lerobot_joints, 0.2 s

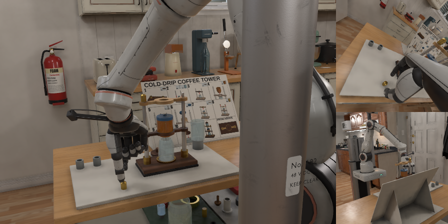R joints -26 13 119 -64 38 80, 592 173 76, -1 0 -100, 94 -35 -1, 29, tips 21 31 176, 22 102 178, 9 62 105, -14 57 94, -31 55 85. Torso joints 479. Camera -254 313 466, 92 -31 -25, -33 -94 -4
{"j1.pos": -26.4, "j2.pos": 12.9, "j3.pos": 119.4, "j4.pos": -63.7, "j5.pos": 37.9, "j6.pos": 79.8, "grip.pos": 22, "thumb_x.pos": 21.1, "thumb_y.pos": 31.1, "thumb_z.pos": 176.5, "index_x.pos": 21.7, "index_y.pos": 102.1, "index_z.pos": 178.0, "middle_x.pos": 8.9, "middle_y.pos": 61.6, "middle_z.pos": 105.4, "ring_x.pos": -13.8, "ring_y.pos": 56.8, "ring_z.pos": 93.8, "little_x.pos": -30.6, "little_y.pos": 55.1, "little_z.pos": 85.1, "t1.pos": 479.4}

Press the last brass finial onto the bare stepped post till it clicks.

{"j1.pos": -26.4, "j2.pos": 13.4, "j3.pos": 119.8, "j4.pos": -64.9, "j5.pos": 37.1, "j6.pos": 81.7, "grip.pos": 22, "thumb_x.pos": 21.0, "thumb_y.pos": 31.2, "thumb_z.pos": 176.5, "index_x.pos": 21.0, "index_y.pos": 101.7, "index_z.pos": 177.5, "middle_x.pos": 8.6, "middle_y.pos": 62.3, "middle_z.pos": 105.1, "ring_x.pos": -13.9, "ring_y.pos": 56.9, "ring_z.pos": 94.0, "little_x.pos": -30.3, "little_y.pos": 55.1, "little_z.pos": 85.1, "t1.pos": 479.4}
